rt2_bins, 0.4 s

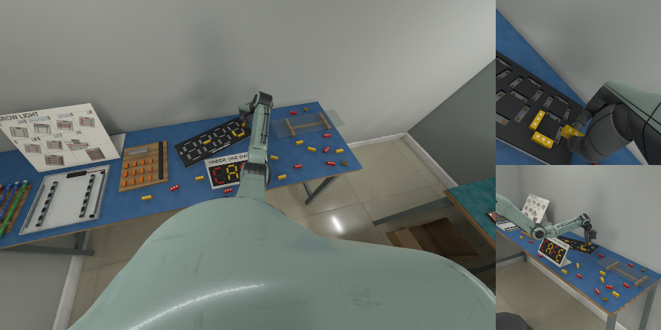R 781 -191 98, 2 1 -100, 97 23 2, 1, tips 20 41 148, 21 70 150, 8 53 81, -13 50 72. Base. Camera 95 -18 799, 50 -14 -86, -26 -96 0

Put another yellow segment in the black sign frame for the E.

0 159 164 107 128 128 128 255 128 128 128 128 128 128 128 128 128 128 128 128 128 128 128
